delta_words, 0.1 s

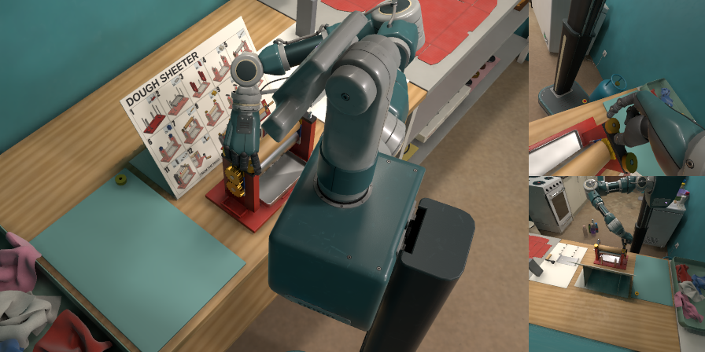R -27 1026 809, 0 100 0, -10 0 -100, 9, tips -2 29 125, 32 62 126, 6 45 69, -10 41 62, -22 41 56. Base. Camera 1220, 0 80 60, 100 0 0

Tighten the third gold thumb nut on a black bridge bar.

R right 0 close 9t506510499i495490497m500500499r500500500l500500500 B500500500
